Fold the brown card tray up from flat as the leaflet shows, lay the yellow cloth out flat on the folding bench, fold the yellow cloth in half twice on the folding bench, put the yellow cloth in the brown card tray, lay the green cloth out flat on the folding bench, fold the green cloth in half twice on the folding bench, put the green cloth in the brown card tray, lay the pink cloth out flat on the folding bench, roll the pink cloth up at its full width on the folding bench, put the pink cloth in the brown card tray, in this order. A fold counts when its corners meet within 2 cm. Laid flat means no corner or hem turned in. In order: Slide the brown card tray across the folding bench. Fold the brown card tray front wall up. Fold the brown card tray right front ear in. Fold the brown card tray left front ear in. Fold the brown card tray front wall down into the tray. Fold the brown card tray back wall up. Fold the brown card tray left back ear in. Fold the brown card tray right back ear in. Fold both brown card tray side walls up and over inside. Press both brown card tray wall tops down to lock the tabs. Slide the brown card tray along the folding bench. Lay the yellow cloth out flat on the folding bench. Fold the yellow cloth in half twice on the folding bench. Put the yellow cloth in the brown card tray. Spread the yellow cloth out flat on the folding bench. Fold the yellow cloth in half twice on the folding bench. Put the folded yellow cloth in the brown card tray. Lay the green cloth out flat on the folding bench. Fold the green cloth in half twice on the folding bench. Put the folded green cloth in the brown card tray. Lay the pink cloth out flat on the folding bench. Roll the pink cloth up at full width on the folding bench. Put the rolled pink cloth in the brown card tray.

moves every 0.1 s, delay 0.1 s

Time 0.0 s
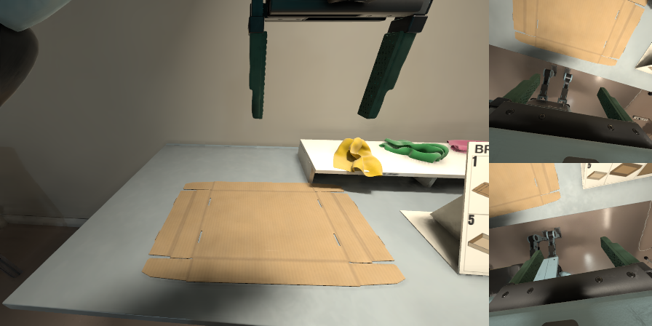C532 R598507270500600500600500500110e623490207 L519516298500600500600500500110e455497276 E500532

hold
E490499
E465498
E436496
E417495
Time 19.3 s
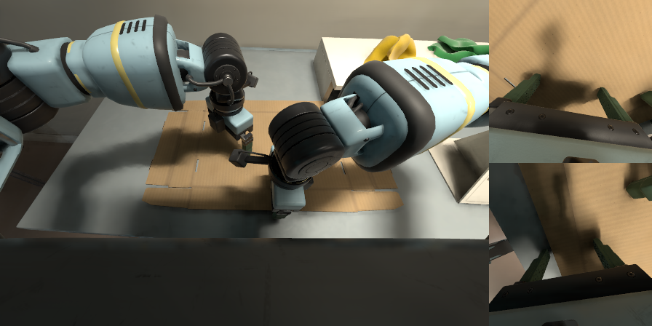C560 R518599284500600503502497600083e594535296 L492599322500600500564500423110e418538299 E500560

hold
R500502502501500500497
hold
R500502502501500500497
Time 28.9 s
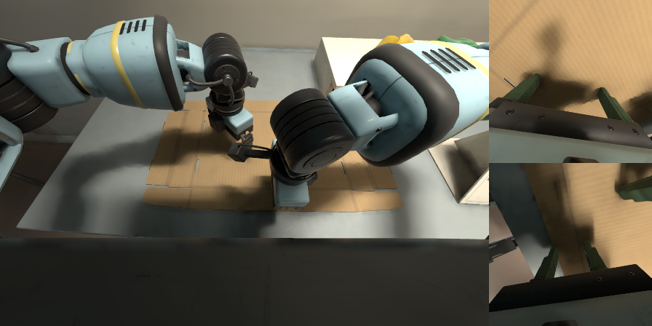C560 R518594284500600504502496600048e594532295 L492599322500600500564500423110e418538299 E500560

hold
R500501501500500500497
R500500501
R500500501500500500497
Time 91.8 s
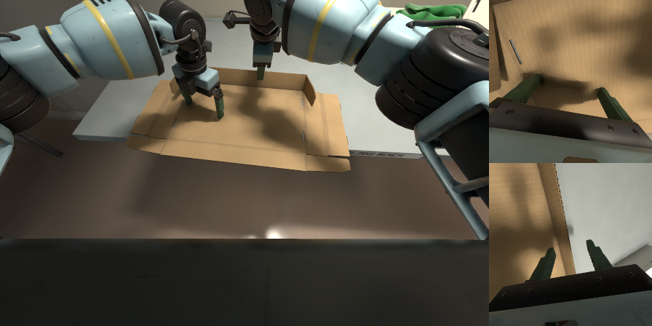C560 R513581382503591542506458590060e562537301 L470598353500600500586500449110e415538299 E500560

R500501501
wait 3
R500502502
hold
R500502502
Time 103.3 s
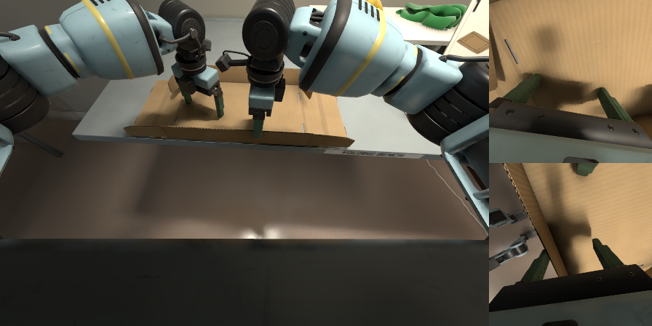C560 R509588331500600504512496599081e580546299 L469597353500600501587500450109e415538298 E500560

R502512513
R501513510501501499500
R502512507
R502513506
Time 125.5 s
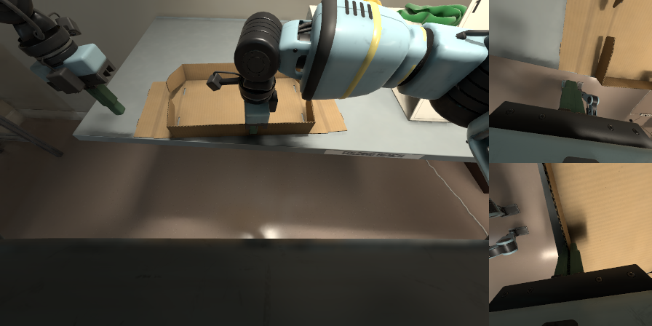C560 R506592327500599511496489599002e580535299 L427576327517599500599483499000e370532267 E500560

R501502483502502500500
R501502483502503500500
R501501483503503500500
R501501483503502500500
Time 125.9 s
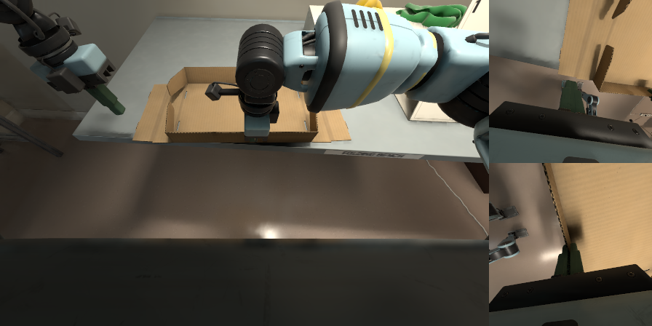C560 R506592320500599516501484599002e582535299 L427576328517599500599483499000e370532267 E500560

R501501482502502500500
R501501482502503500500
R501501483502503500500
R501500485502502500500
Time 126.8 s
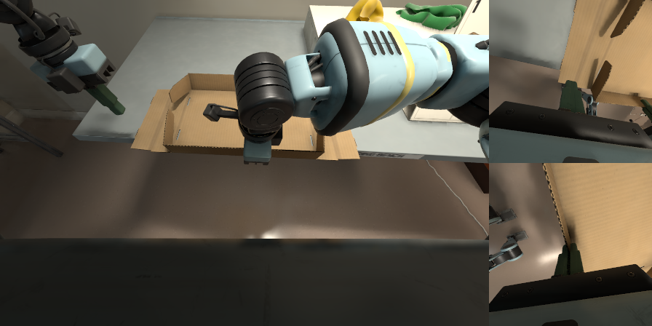C560 R507593309501597522506478597002e583534298 L427576328517599500599483499000e370532267 E500560

hold
hold
hold
hold
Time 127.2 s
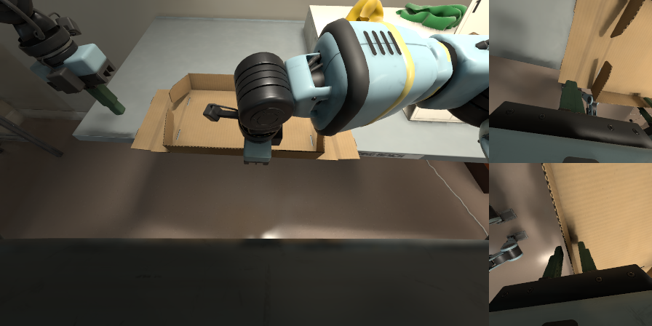C560 R507593309501597522506478597036e583534298 L427576328517599500599483499000e370532267 E500560

hold
R500493499
R500481497e500485499
R500472495 Le500498500
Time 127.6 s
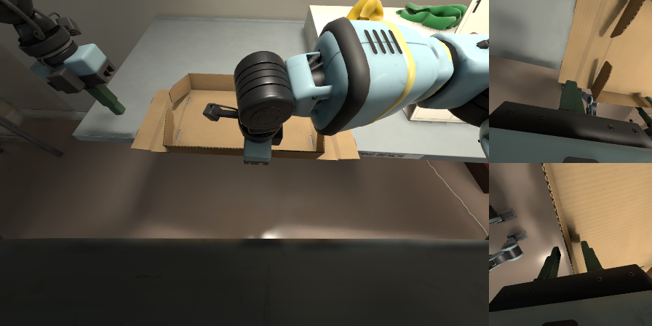C560 R507591309501597522506478597040e583534298 L427576327517599500599483499000e370532267 E500560

R501469493
R507476494499504501497 L500500500
R517490497496510504507
R524498500494513506497
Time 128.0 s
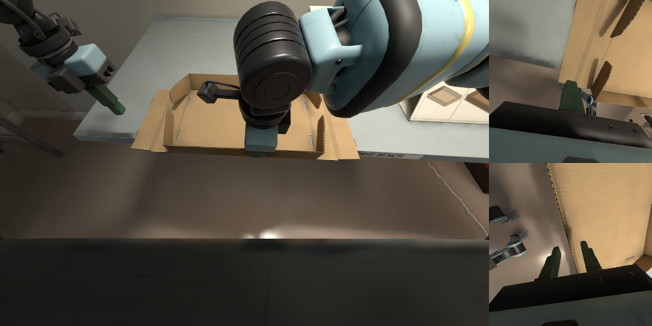C560 R508580307501598522508478597037e585526297 L427576328517599500599483499000e370532267 E500560

R527501500494514507500
R527501499494515507497
R527500500494515506500
R527500501494514506497
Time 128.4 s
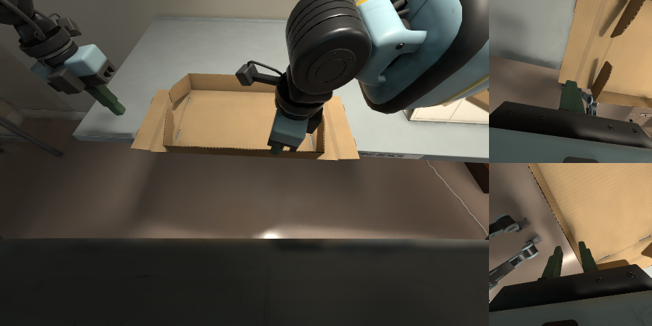C560 R519579307495599514531489594031e599529292 L427576327517599500599483499000e370532267 E500560

R527500501494514506500
R527499500494514506497
R527498500494514506500
R526499500494514506497 L498502498500500498500
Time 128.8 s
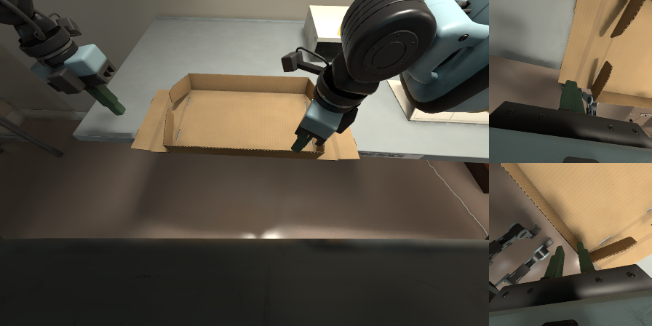C560 R531579307487599506551501586025e613533284 L427576327517599500599483499000e370532267 E500560

R526500500494515507500 L495507496499501495500
R526500500495515507500 L493510495499501493500
R526499500495514506500 L493511495500501493500
R526501500494514506494e521502475 L493511495500501492500
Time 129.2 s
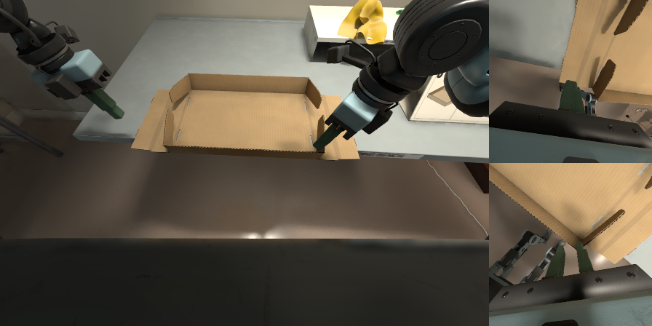C560 R543579307478597502569514571022e625536274 L425579326524597499597476498000e368534264 E500560

R525506501494515506500e519503475 L492511495500501492500
R524509502494515505497 L491510495500501493500
R524509503494515505500 L491510495500501493500
R524510502494515506497 L491512495499501492500
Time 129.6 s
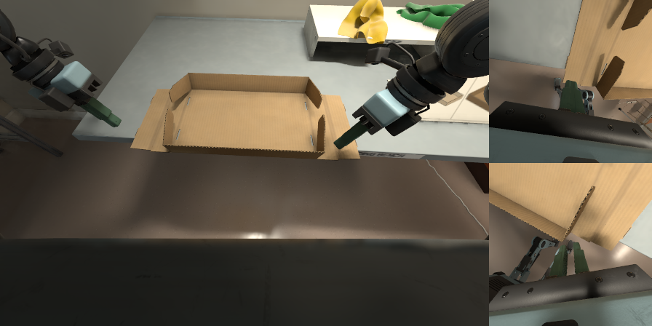C560 R554580307469595499581526553014e633538263 L422583324534594499594466497000e364537258 E500560

R525509503495515506500 L492511496500501492500
R525509503495515505500 L492510495500501493500
R525509503494515505500 L492510495500501493500
R524509503494515505496 L495515496500501494500
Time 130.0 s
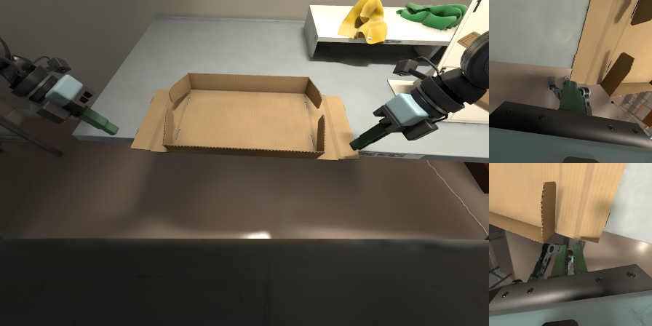C560 R565584308461592499588537530011e639540252 L418588322545589498589455495000e361540252 E500560

R524510503495515505500 L501523498
R524509502495515506495 L505528499
R524509502495515506500 L506528500
R517513502496512504500 L504522500
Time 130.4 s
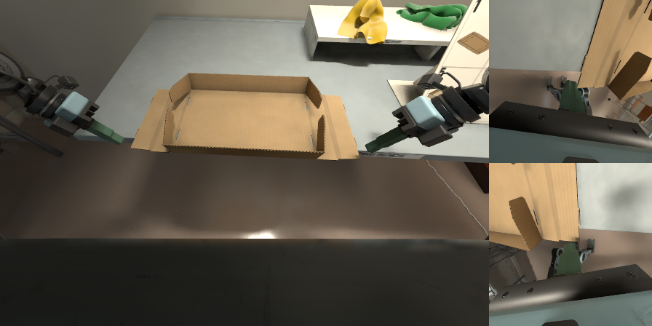C560 R576588309453588502588547506000e643541243 L418597320550587497586450495000e361543251 E500560

R504521502 L502510500500500500500
R495526501
R494527501500500500500
R496521500
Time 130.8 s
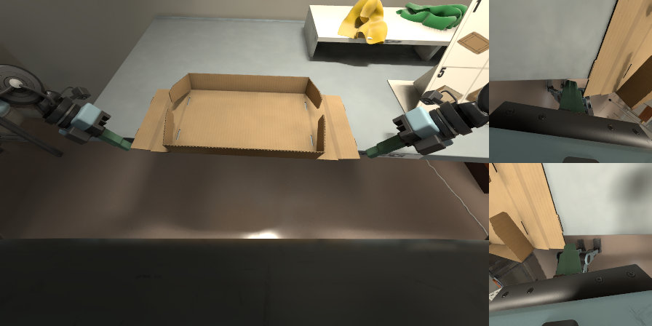C560 R579597310450587503586550495000e643543241 L419603320550587497586450495000e361545252 E500560

R498511500
R499502500
hold
hold
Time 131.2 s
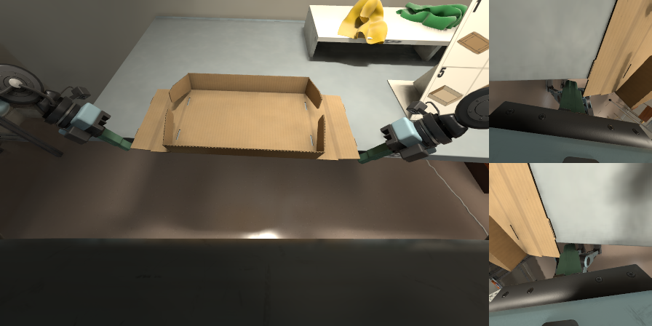C560 R578603310450587503586550495000e643545242 L419603320550587497586450495000e361545252 E500560

R493499500 L508500500e501497503
R487498500e498498507 L515499500e502497506
R489493501e498495507 L512493500
R495486501 L505486500
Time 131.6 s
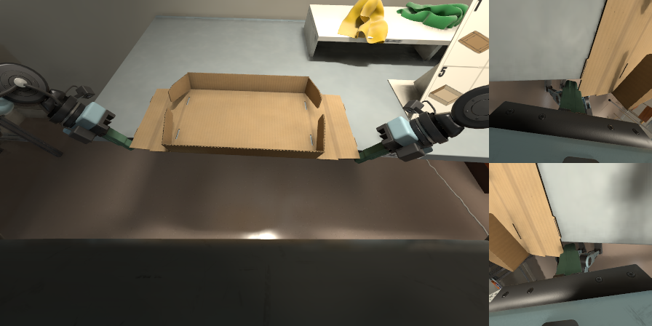C560 R575601310450587503587550495000e642544243 L423602320550587497587450495000e362543253 E500560

R495482499 L505482499
R494481499 L506481499
R493481500 L508481499
R492482500 L509482498
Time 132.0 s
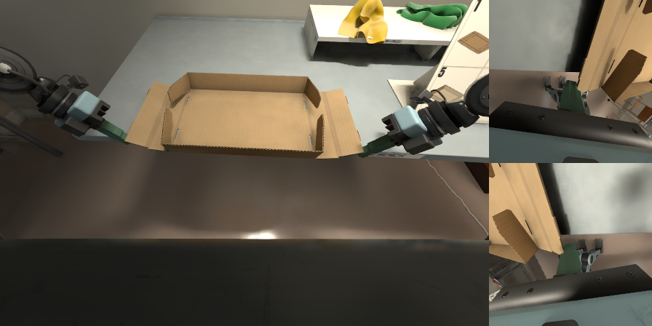C560 R573594310451587504587550494000e642542243 L424594320549587497587450495000e362542253 E500560

R490482500 L511483499
R489484500 L511484499
R493491500 L508491499
L504497500
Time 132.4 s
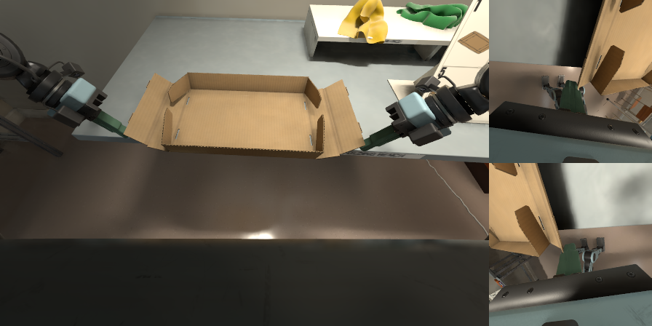C560 R570587310451587504587550494000e642541245 L428587320549587497587450495000e362540254 E500560

hold
hold
R493494500 L506494499
R487488501 L512487499
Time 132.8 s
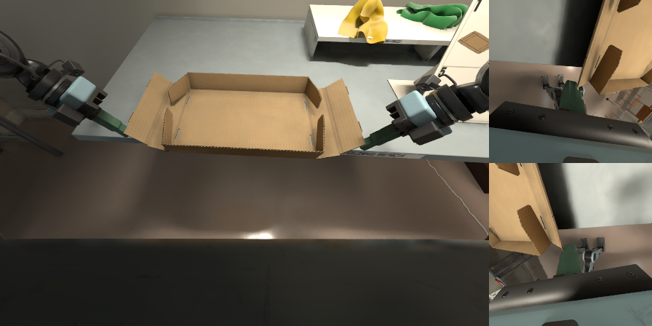C560 R570586310450587504587550494000e642541245 L428586320550587497587450495000e362540255 E500560

R485486501 L515485499
R484487501 L516486498
R483489501 L517489498
R483491501 L517491498
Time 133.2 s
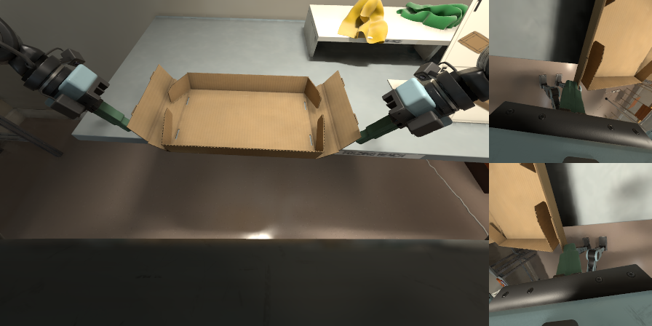C560 R564580311450587504587550494000e640540249 L434580319549587497587450495000e363538257 E500560

R483492501 L517492499
R483493501 L517493499e505496508
R483494501 L516496499e505495508
R483495501 L516497499
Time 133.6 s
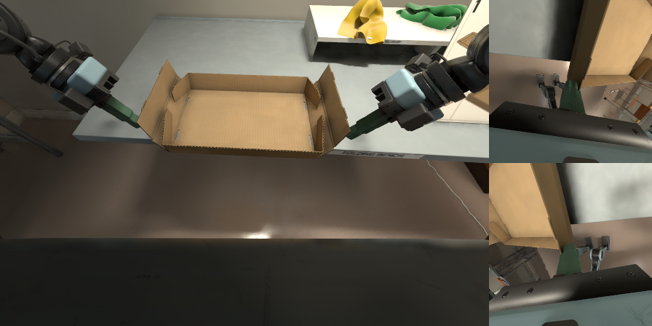C560 R557577311450587504587550495000e638539254 L441577319550587497587450495000e365538260 E500560

R483497501 L516498498
R485499501 L515498499
R491500500 L509499500
L503500500
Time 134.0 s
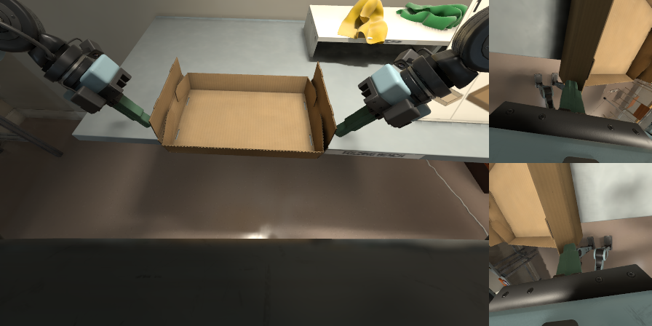C560 R550576312450587504587550495000e635539259 L447576318550587497587450495000e367536264 E500560

hold
hold
R494496506500500500514 L506495505500500500514
R490492513e490493515 L511491512
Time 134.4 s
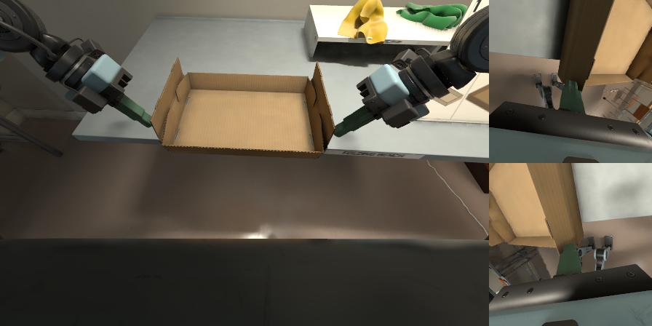C560 R550576312450587503587550494000e635539260 L448576319550587497587450495000e368536264 E500560

R493495518500500499500 L509495517500500501500
R497500520500500499515 L504501518500500501515
R500504520500500498500 L502504518500500502500
R500505518500500498509 L503504517500500502509
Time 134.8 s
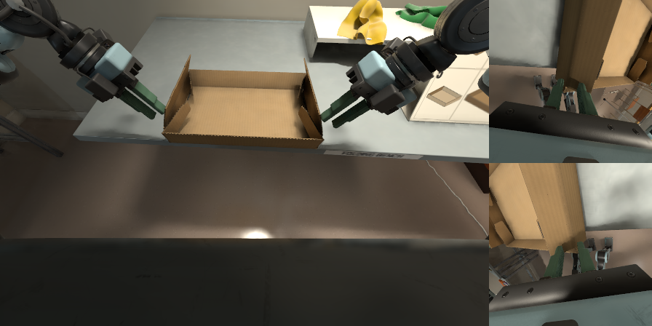C560 R547575320452587503587548494028e631538266 L450575326548588497587452495028e372536270 E500560

R500506512500500498500 L503505512500500502500
R499505505500500498509 L503505506500500502509
R499505502500500498500 L502505502501500502500
R498505502500500498506 L502505502501500502506
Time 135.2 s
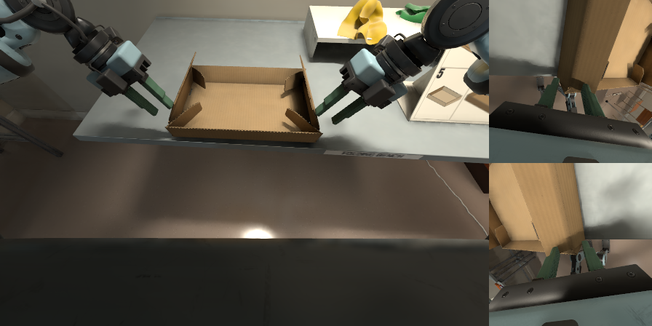C560 R548577324455589503589545495043e628538270 L451577331545589497589455495043e376536274 E500560

R497505502500500497500 L503505501500500503500
R497505501500500497505 L503505500500500503506
R497505500500500497500 L503505500500500503500
R497505500500500497500 L504505499500500503500
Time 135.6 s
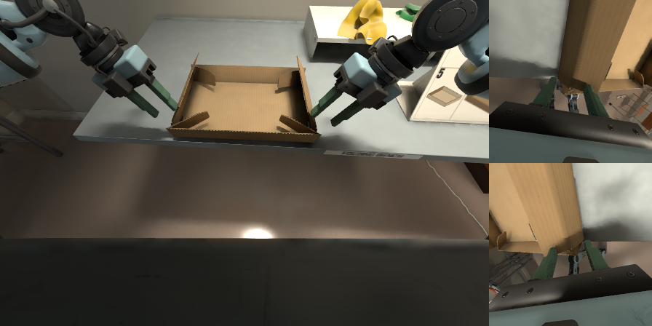C560 R547579325459591503591541495053e627538272 L452579331541591498591459495053e377536275 E500560

R497503500
hold
hold
R508497501500500501503 L492496500500500499497
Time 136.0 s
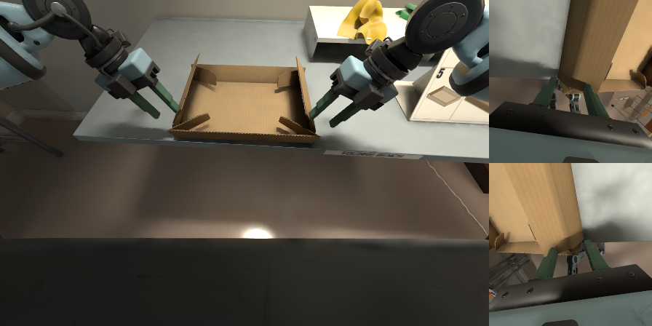C560 R547580325461592503592539495053e626538273 L452580331539592498592461495053e378536276 E500560

R519494501500499502503 L481493500500500498500
R526495500500499503495 L473495501500500497500
R530499500 L469499501499500497500e486500484
R532504500500501502500e515502480 L469504501499500498500
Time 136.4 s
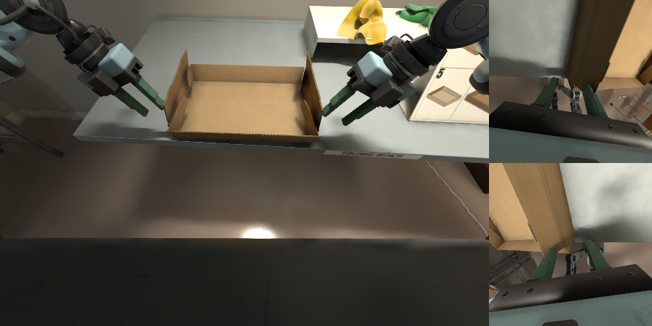C560 R556578325458591502591542495055e629538269 L443578331542591498591458495050e374536273 E500560

R532508499500501502505e514501479 L470508501500500498500
R530509498500500502500 L471511502500500498500
R528510500500500502500 L473511503500500498500
R526507508500500502500 L476508510500500498500
